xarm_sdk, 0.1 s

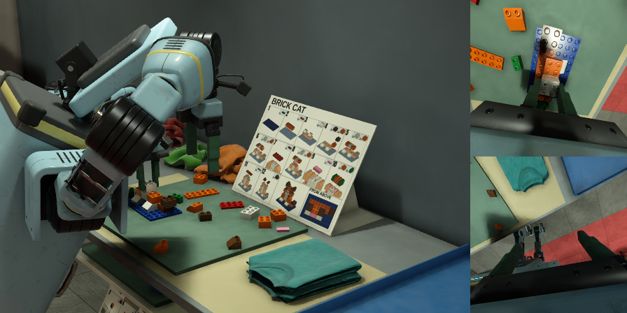R 315 -295 1139, 0 0 -100, 0 -100 0, 110. L 368 294 878, 1 -1 -100, -98 -19 0, 31. Base. Camera -165 -1648 1613, 36 88 -31, 92 -38 -1
right.set_servo_cartesian([315.2, -295.0, 1139.0, -179.9, -0.1, 0.0])
right.set_gripper_position(850)
left.set_servo_cartesian([367.8, 294.1, 878.2, -179.8, -0.6, -78.8])
left.set_gripper_position(237)
base.move(0.0, 0.0, 0.0)

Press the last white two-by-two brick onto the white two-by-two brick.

right.set_servo_cartesian([316.6, -293.8, 1139.1, -180.0, -0.1, 0.0])
left.set_servo_cartesian([367.3, 295.3, 873.2, -180.2, -0.2, -78.7])
left.set_gripper_position(1)
base.move(-0.2, 0.1, 0.0)
